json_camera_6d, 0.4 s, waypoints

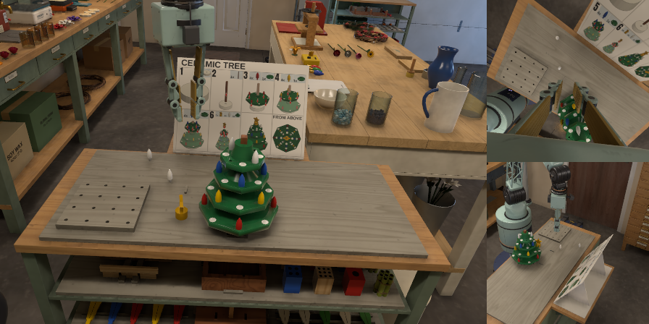R -140 -130 917, -4 86 51, 90 -19 40, 31. Camera 613, 6 -85 -52
{"arm": {"position": [-0.140, -0.130, 0.917], "rotation": [-0.437, -0.473, 0.765, 0.898, -0.190, 0.396], "gripper": 0.031}}

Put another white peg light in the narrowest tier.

{"arm": {"position": [-0.230, -0.109, 1.028], "rotation": [-0.188, -0.523, 0.831, 0.980, -0.042, 0.195], "gripper": 0.028}}
